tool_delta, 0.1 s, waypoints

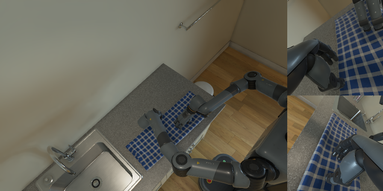R 136 1287 509, 0 100 0, -86 0 -51, 45, tips 17 16 124, 26 78 125, 6 78 124, -15 78 121. L -41 1287 546, 0 100 0, -51 1 -86, 45, tips 17 -16 123, 26 -78 125, 6 -78 124, -15 -78 121. Camera 2276, -9 86 50, 99 11 0

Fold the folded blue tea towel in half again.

R513513499500500504501t500500500i500500500m500500500r500500500 L497488499500500510499t500500500i500500500m500500500r500500500
